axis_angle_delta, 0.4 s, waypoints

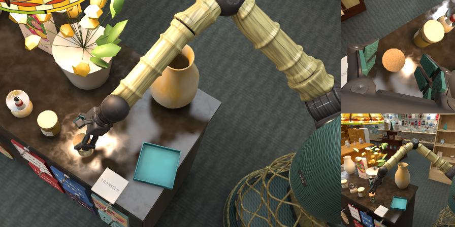R 924 -296 151, 54 -5 -84, -9 -100 0, 85. Camera 827 274 1541, -15 -39 -91, -98 21 7

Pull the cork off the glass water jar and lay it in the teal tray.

position: 1.9 0.1 -3.9; rotation: 0.30 0.95 0.00 0.5; gripper: 8.6
